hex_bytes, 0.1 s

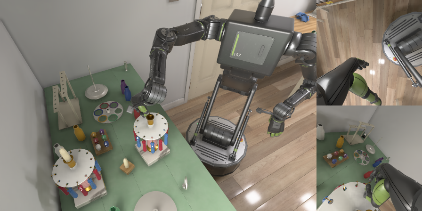R -88 651 566, 3 100 3, -65 0 76, 3, tips 19 34 106, 18 59 108, 6 45 62, -10 43 56, -22 42 51. L 681 932 714, 42 62 66, 11 -76 64, 96, tips 15 12 123, 21 -106 124, 4 -106 125, -13 -107 122, -28 -104 102. Base. Camera 1630, -1 73 69, 100 1 0

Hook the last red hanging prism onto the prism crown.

8017F180E800800800FFF800800800800800800800800800800800800800800800801804802800800800000800800800800800800800800800800800800800800800800800800
